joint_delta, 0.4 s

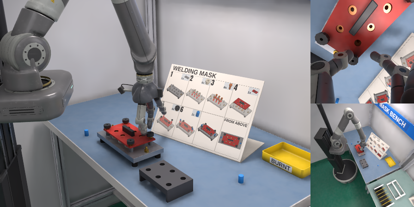R joints -39 33 -15 131 20 21 -72, 411 168 104, 0 0 -100, 36 93 0, 37, tips 0 -32 176, 30 122 160, 0 28 178, -30 124 158. Torso joints 893. Base. Camera 397 -1122 685, 4 93 -36, 100 -5 -3

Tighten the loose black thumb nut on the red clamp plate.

R497526493440477542506497t500502500i500504496m500500500r500500500 B500500500
